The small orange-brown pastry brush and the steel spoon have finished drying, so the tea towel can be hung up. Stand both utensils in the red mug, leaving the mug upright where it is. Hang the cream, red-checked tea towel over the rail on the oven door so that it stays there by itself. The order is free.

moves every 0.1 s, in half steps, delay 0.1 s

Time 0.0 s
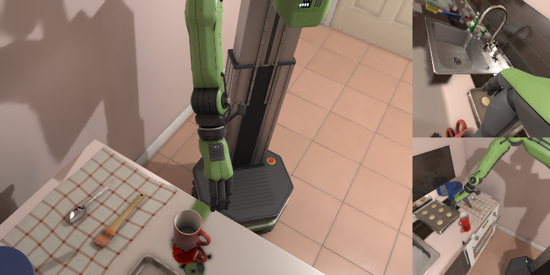C550 R523713390500600500523500403096t515488623i521606624m504606625r487607622e507611461

hold
Rm500498500
Ri498500500m500481499r500489501
Ri496500500m500456485r500458494
Ri495500500m502444462r502436467
Rm502458456r503448447
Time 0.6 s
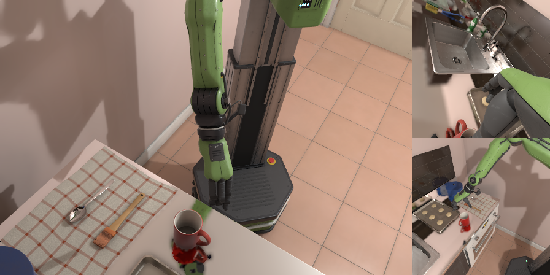C550 R523713390500600500523500403086t515488623i518605624m504573618r487578620e507611461

Ri498500500m502481468r502476456
Rr501496478
Rm500499494r500499493
Rt500501500i500499500m500500495r500500495
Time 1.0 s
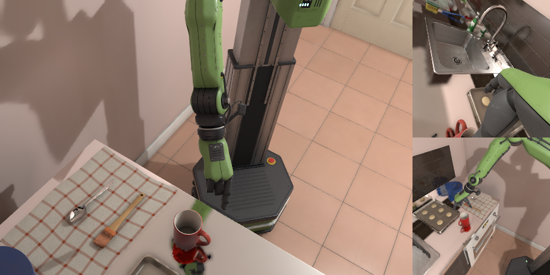C550 R523713390500600500523500403071t515488623i516605624m506543579r490539570e507611461

R493492494499496502500t500509501i499491501r500501496
R479480486496492505500t500513501i500488501
R461464476493486509500t500514500i500485496
R444452470493480510500t500512494i500486490
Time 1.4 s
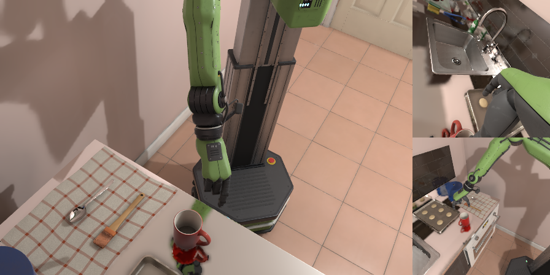C550 R521711389498600499526499404059t515496624i515597625m506543574r490540566e506611462

R430442468492476512500t500513486i501486483
R423438470492474514500t501511484i501489487
R422436476489474516500t501510488i501490493
R421436479489474516500t500507496i499501500
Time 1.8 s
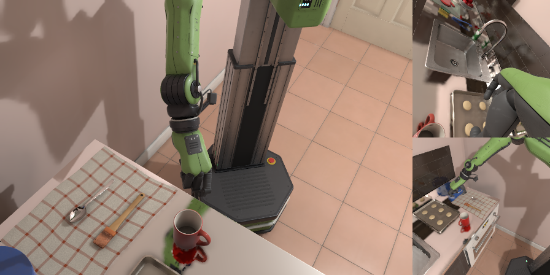C550 R507699382490599492543497410033t516513612i516578609m506543574r490540566e499611466

R418436487489474516500t500507497i501496498m500500499r500500499
R417434493489474516500t500504499i500497499m501500500r500500501
R415436499489474516500t501503499i501495499m500500501r500500501
R415438505487474517500m500500501r500500501
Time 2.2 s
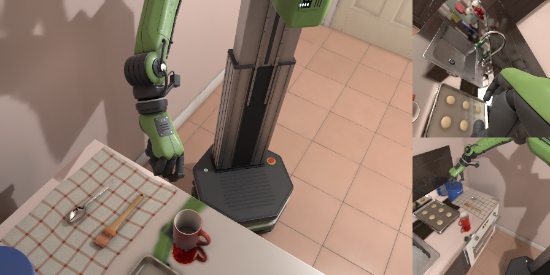C550 R486683379481596480562496422021t516521607i517572607m506543574r490540566e492612471

R415440513487474517500t500501499i501496499m499500500r500500499
R415438520487474517500t500508497i501490496m500500497r500500497
R416442524487476517500t500501500i500499500m500500499r500500499
R421448529487476515500i499503502m500500501r500500501
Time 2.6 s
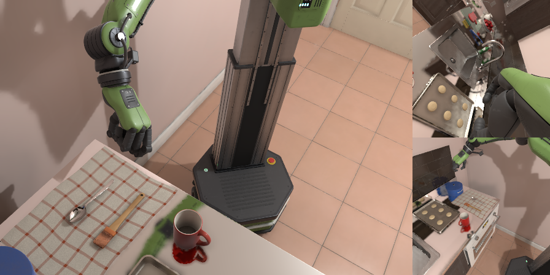C550 R470672381475591468575497434016t517524606i518567606m506543574r490540565e486614476

R434458529488480513500i499506502
R450468523491484510500
R471482515496492507500i500501500
R490492506
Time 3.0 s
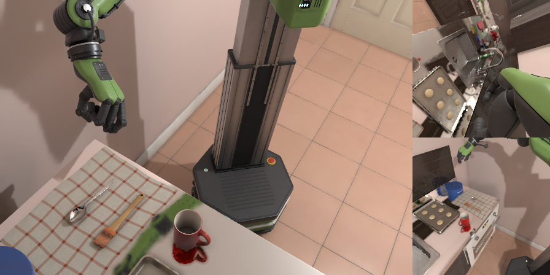C550 R454662387473585455585499447018t517524606i517570607m506543574r490540566e482616480

hold
R502500499500500500500
hold
hold
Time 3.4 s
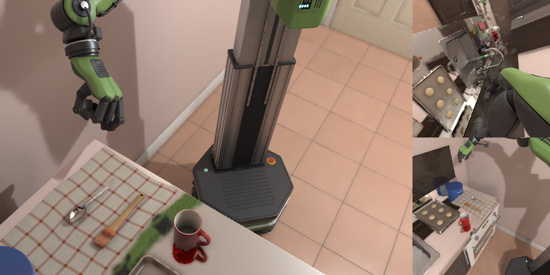C550 R454661387472585455585500448018t517524606i517570608m506543575r490540566e482617481

R500502500e498496501
R500506500e498502501
R502514501e500512500
R502522501e500522500
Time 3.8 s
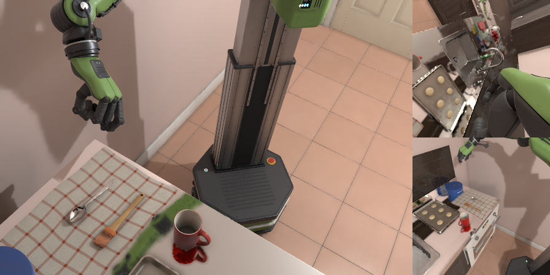C550 R454662387472585455585500447018t517524606i517570608m506543575r490540566e481617481

R500526500e500528500
R500532500e500534500
R500538500e500540500
R502544501e500542500
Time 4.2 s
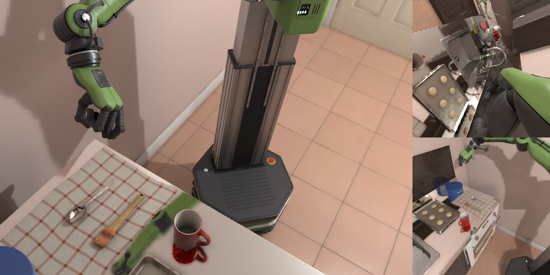C550 R454668387472585455585500447018t517524606i517570608m506543575r490540566e481623481

R502550501e498544501
R500550500e498544501
R500546500e500542500
R500542500e500542500
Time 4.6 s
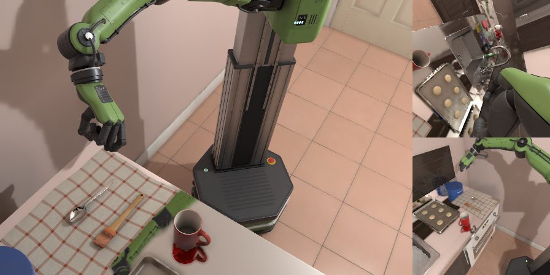C550 R454679387472585455585500447018t517524606i517570608m506543575r490540566e481632481

R502540501e500542500
R502540501e500542500
R500540500e500542500
R500542500e500542500
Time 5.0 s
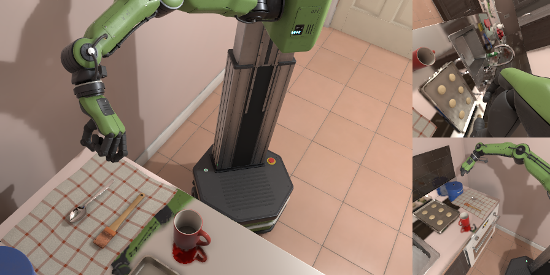C550 R454689387472585455585500447018t517524606i517570608m506543575r490540566e481641481

R500540500e500540500
R502538501e500540500
R502540501e500542500
R500540500e500542500
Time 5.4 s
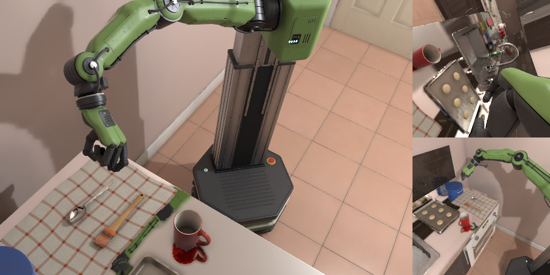C550 R454697387472585455585500448018t517524606i517570608m506543575r490540566e481650481

R500540500e500540500
R500540500e500540500
R502540501e500540500
R502538501e500540500
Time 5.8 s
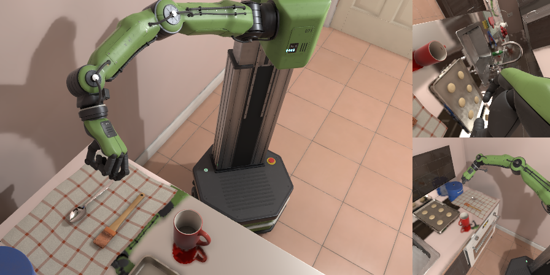C550 R454706387472585455585500447018t517524606i517570608m506543575r490540566e481659481

R500542500e500540500
R500538500e500540500
R500540500e500540500
R502540499e500540500
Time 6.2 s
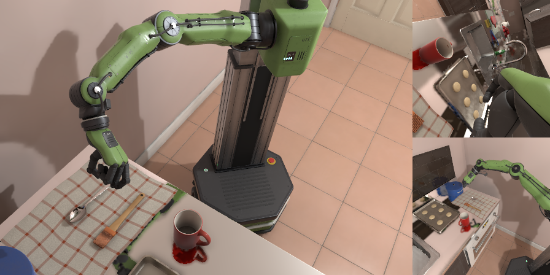C550 R454715387472585455585500447018t517524606i517570608m506543575r490540566e481668481

R502540501e500540500
R500538500e500540500
R500536500e500540500
R500540500e500540500
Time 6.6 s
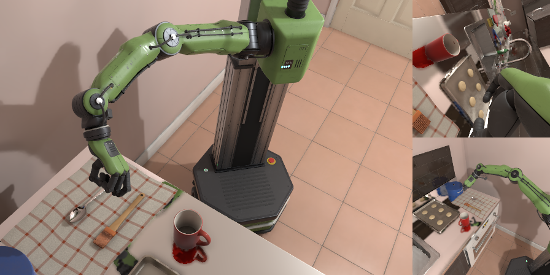C550 R454724387472585455585500447018t517524606i517570608m506543575r490540566e481676481

R500540500e500540500
R500540500e500540500
R500540500e500540500
R502540501e500540500
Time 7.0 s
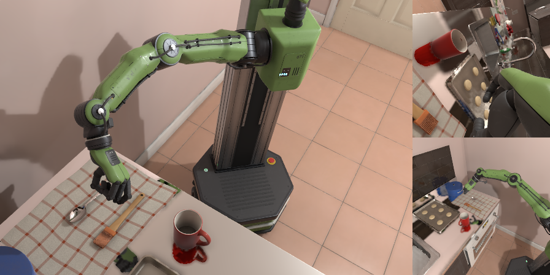C550 R454732387472585455585500447018t517524606i517570608m506543575r490540566e481685481

R502540501e500540500
R500538500e500540500
R500538500e500540500
R500538500e500540500
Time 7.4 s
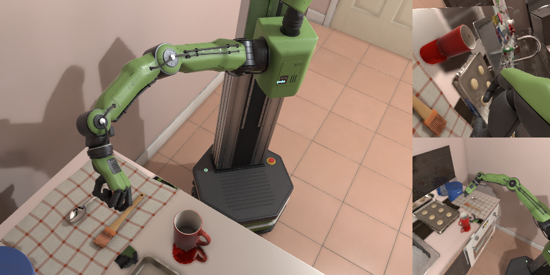C550 R454740387472585455585500447018t517524606i517570608m506543575r490540566e481694481

R502538501e500540500
R502540501e500540500
R500540500e500540500
R500538500e500540500
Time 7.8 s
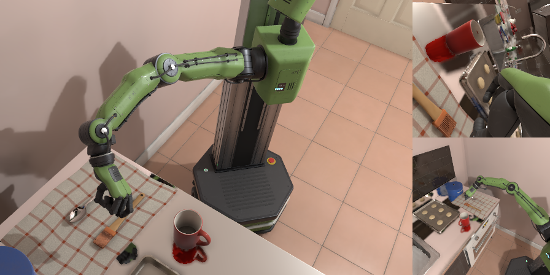C550 R454750387472585455585500448018t517524606i517570608m506543575r490540566e481702481

R500532500e502538499
R500524500e502534499
R500518500e502524499
R502512501e500514500
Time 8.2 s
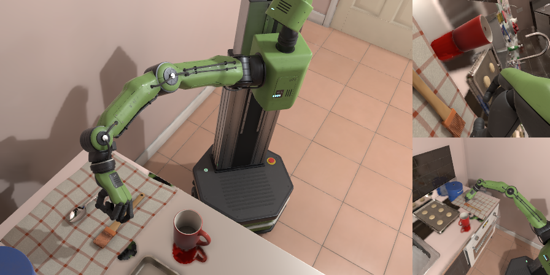C550 R454756387472585455585500447018t517524606i517570608m506543575r490540566e481711481

hold
hold
hold
R501518504502500499500t500501500i500499500
R504538509505498497500
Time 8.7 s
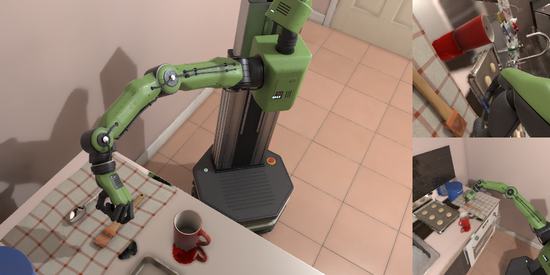C550 R454757387472585455585500448018t517524606i517570608m506543575r490540566e481712481

R506552514507498496500
R508558517510498494500
R506556516
R503548511502498499500
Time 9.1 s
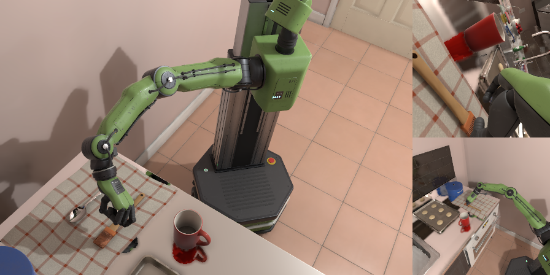C550 R455767390476588459586500449017t517524606i517570608m506543574r490540566e480715481

R503538505
R503530503498500501500
R502516501
hold
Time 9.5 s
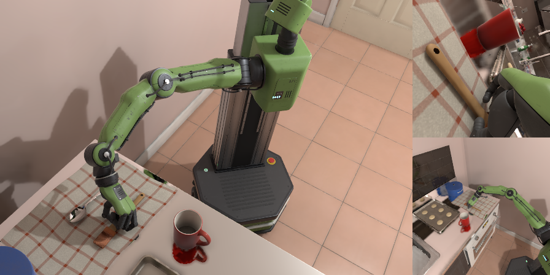C550 R456776391476588459586500449017t517524606i517570608m506543574r490540566e478718483

hold
Rt500503500i500496500
Rt500504500i500495500
Ri501495500
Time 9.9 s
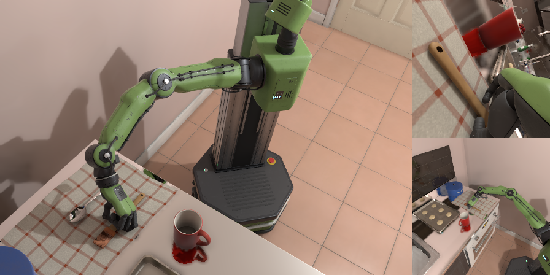C550 R456777391476588459586500449015t517525607i517568608m506543574r490540566e477718483

Rt500498500i501495500
Ri501495500
Ri500495500
Ri500495500
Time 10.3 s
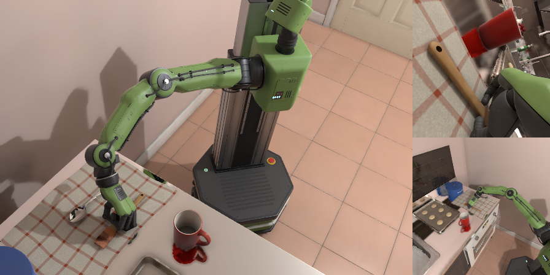C550 R456776391476588459586500449013t517525607i518563608m506543574r490540566e477718483

Ri500495500
Ri501495500
Ri500499500
Rt500504499i500497498m500500499r500500499
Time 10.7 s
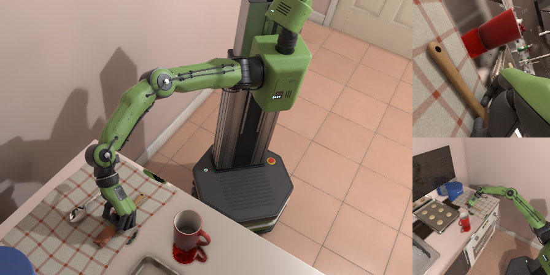C550 R456776391476588459586500449012t517524607i518559608m506543574r490540566e477718483

Rt501507498i501495497m500500497r500500497
Rt500508498i501493497
Rm500500497r500500497
Rt501507497i502490496m500500497r500500497
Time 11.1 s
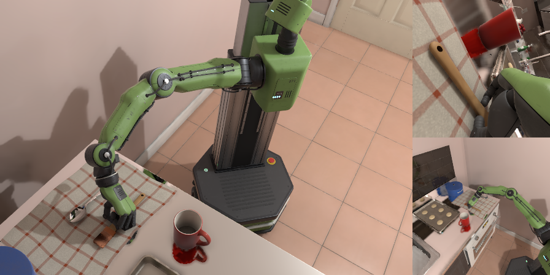C550 R456776392476588459586500449010t517527608i518561609m506543572r490540564e477718483

Rm500500497
Rm500500497r500500497
R500502500t501508495i502488494m500500497r500501497
R500488500499498498500t501511494i502485492m500500497
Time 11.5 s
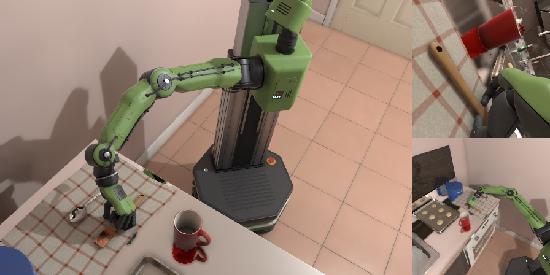C550 R456776392476588459586500449009t518528608i519561610m506543568r490540560e477718483

R502470499497498497500t501512494m500500497r500501497
R509446492491496495500m500500497
R520430487483494495500m500501498r500501498
R530418483476492495500
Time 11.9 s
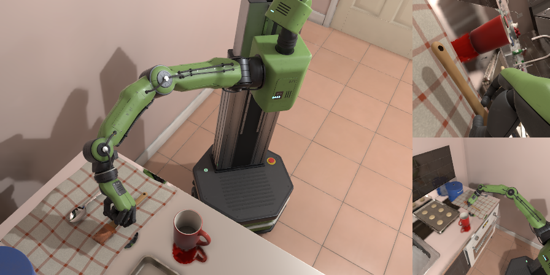C550 R457768390479586454587495451009t519528609i518561609m506543564r490542557e477716484

R535412481473492494500
R539408480470492496500
R543410479467494499500
R547414474467498505500m500501499r500501499
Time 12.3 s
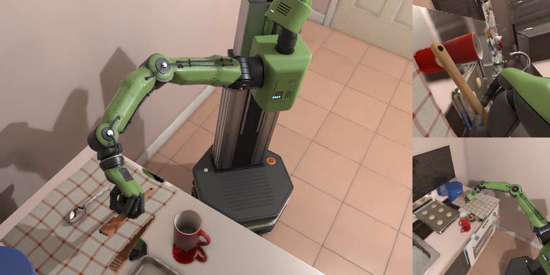C550 R465749385484575436589483458010t519528609i518561609m506544564r490542556e476711489

R549422466468502512500
R552432463470506517500
R554444465472510519500
R553456467473512521500
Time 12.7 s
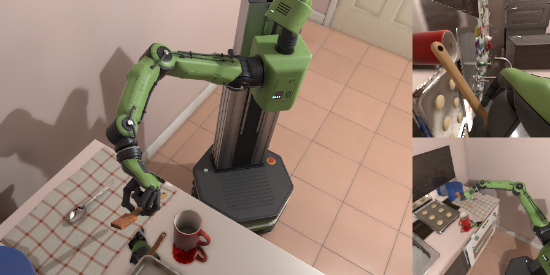C550 R475732377476557422590483460010t519528609i518560609m506545563r490543555e477705494

R551464473477514523500
R550472479477516523500
R548476485477516523500
R548478493479516523500
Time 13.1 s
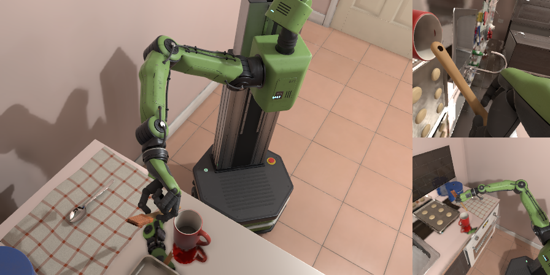C550 R486724371458537417587490452010t519528609i518560609m506545563r490543555e481698494

R546480499478516525500
R546480505479516523500
R543482510481514522500
R532486513484512518500
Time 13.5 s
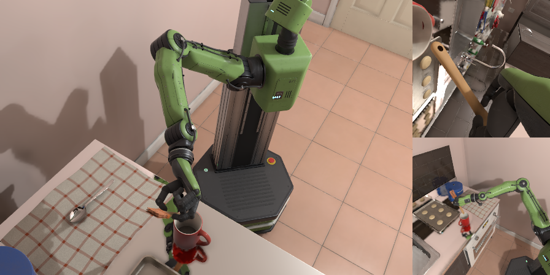C550 R494720371445519418583497444010t519528609i518560609m506545563r490543555e486692493

R521490512488508511500
R510494507495504505500
hold
hold
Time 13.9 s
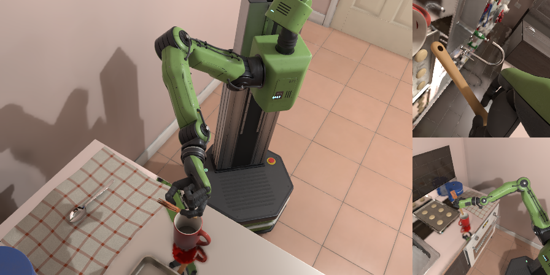C550 R499717373439506421579499439010t519528609i518560609m506545563r490543555e489688493

hold
R498508499497506503500
R495518496494512507500
R491532495492520512500
R490540499490524514500
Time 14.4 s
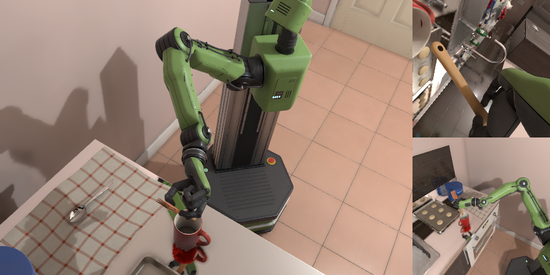C550 R498719373435503424576500435010t519528609i518560609m506545563r490543555e490688491

R495548503490522512500
R502552507493516509500
R506552508499510504500
R508552509500506500500
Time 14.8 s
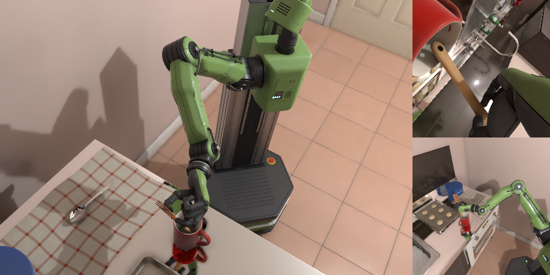C550 R496728374425493435566502424010t519528609i518560609m506545563r490543555e496690483

R508550509501506498500
R509550511
R509546511502504501500
R507540510500504500500
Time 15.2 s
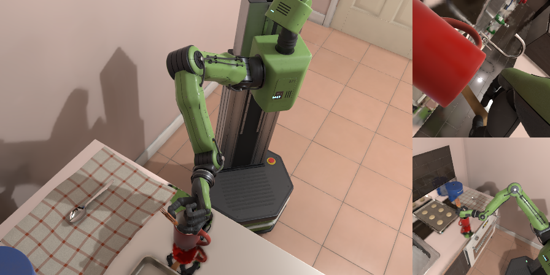C550 R498738375422493437563501422010t519528609i518560609m506545563r490543555e499692477

R504524507
hold
hold
hold
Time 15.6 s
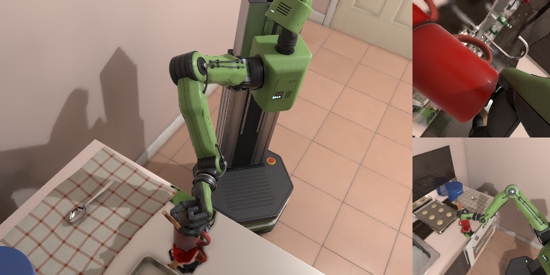C550 R499744377421493439561501421010t519528609i518560609m506545563r490543555e501694474

R500502500
Rt499507497i501492497
R500500500t501500500i500499500
Rt500498500i500501500
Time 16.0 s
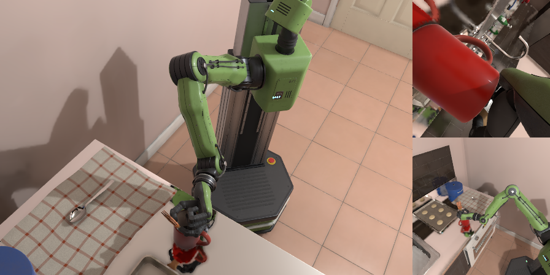C550 R499745377421493439561501421010t519528609i518560609m506545563r490543555e501694474

Rt500496500i500503499
Rt499496499i500505499
Rt499493500i499510499m500499503r500499503
Rt498497498m500499506r500499505
